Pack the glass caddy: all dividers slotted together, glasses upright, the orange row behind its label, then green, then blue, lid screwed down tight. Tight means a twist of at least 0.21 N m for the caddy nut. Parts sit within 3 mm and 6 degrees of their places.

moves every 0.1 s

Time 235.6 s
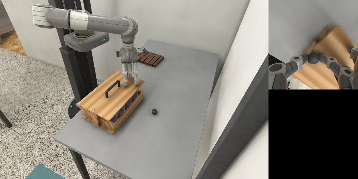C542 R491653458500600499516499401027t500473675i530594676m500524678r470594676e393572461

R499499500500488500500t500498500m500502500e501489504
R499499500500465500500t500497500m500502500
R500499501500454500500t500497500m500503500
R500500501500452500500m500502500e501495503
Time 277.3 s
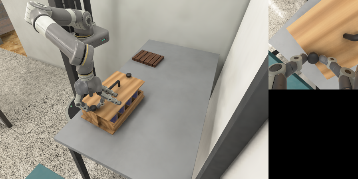C542 R451652391501600500593499537028t500473676i530619662m500524678r470619662e385571463

Rt500514496i500493505m500481493r500493505
R500500500500504500500t500513496i500496503r500496503
R500499500500520500500i500499501r500499501e498502500
R500499501500538500500t500511496m500482494
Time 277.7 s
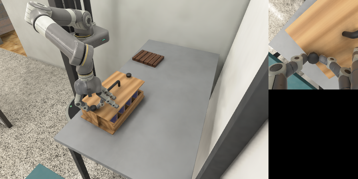C542 R451652391501600500597499524026t500474675i530608670m500524677r470608670e384572463

R500499501500547500500i500501499m500483494e498501500
R500499501500548500500t500511497r500499500
R500499501500548500500m500484495e499501500
R500499501500548500500t500510497i500497502
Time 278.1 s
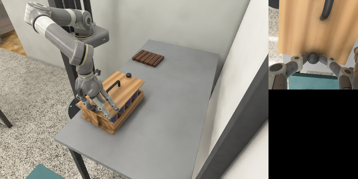C542 R451652391501600499589499454026t500474675i530608670m500524678r470607671e384572463

R500499501500548500500i500495503r500495503e499501500
R501499501500548500500t500509497m500485495r500493504
R501499500500548500500m500486495e499502500
R500499500500548500500t500508498i500498501
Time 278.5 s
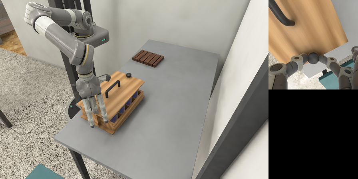C542 R450652391500600499534499406027t500474675i530604673m500524678r470601674e384573463

R500499500500547500500i500498501m500487496r500497501e499502500
R501499500499547500500i500498501
R501499500499548500500i500498501r500497501e499501500
R501500500500548500500t500507497i500498501m500488496r500497501
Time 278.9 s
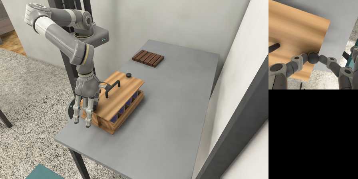C542 R450652391499600499462499408027t500474676i530602674m500524678r470598675e384573463

R501500500500548500500t500507498i500498501r500497501e499502500
R501500500500548500500t500506498i500498501m500489497
R501500500500547500500m500489496e498503500
R501500500500547500500t500507498i500498501m500488496
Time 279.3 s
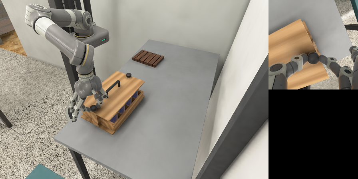C542 R450652391499600500410499457027t500474676i530600675m500524678r470595676e384574463

R501500501500548500500
R501500501500548500500e498503500
R500500500500548500500
R500500500500547500500i500499500e499503499
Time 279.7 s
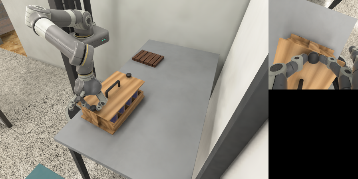C542 R450652391499600501404499529027t500474676i530598675m500524678r470595676e383575463

R500500501500548500500
R500500501500547500500t500506498m500489497e497503500
R500499501500532500500t500502499m500496499
R500499501500513500500t500499500i500501500m500501500
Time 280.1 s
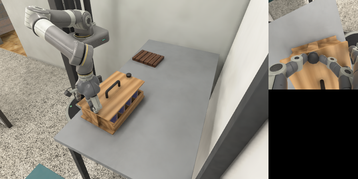C542 R450652391500600501438499578027t500474676i530597675m500524678r470595676e383576462

R500499501500488500500t500498500m500502500
R500500501500465500500t500497500m500503500e501499500
R500500501500454500500t500497500m500504500
R500500500500452500500m500503500e501499500
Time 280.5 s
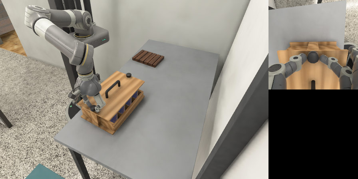C542 R450652392500600501413499549034t500470676i530599675m500528678r470595676e383575463

R500500499500452500500i500507496r500509496
R500501500500451500500t500499500i500515491r500517491
R500500500500451500500i500520487r500517490e500498501
R500499501500452500500t500499500i500517488r500516489
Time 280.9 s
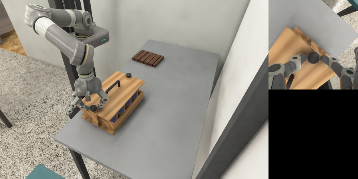C542 R450652391499600500403499477037t500469676i530612667m500529678r470609669e383574463

R500499500500452500500r500514490e500500500
R500499500500452500500i500506495r500511492
R500500500500453500500r500506495
R500500500500452500500i500503497e499499501
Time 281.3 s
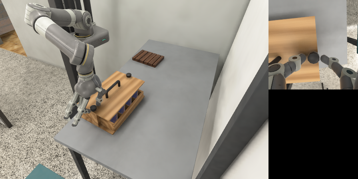C542 R450652391499600499443499418037t500468676i530623659m500529678r470623658e384573463

R500500500500452500500
R499501500500452500500e499500500
R500500500500452500500
R500500500500452500500e500500500
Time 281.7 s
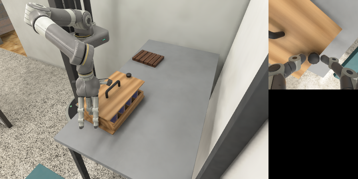C542 R450652391500600499515499401037t500468676i530625657m500529678r470624657e383572463

R500499500500453500500
R500500501500453500500e500500500
R500500500500452500500
R500500500500452500500e500500500
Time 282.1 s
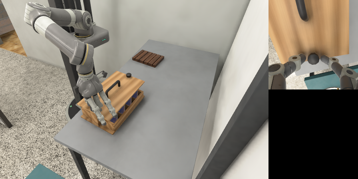C542 R451652391501600499577499436037t500468676i530625657m500529678r470624657e383572463

R500500500500452500500
R500500500500452501500t500503500m500497500e502500499
R500499499500452501500t500505500m500495500
R500499499500452500500t500505500m500495500
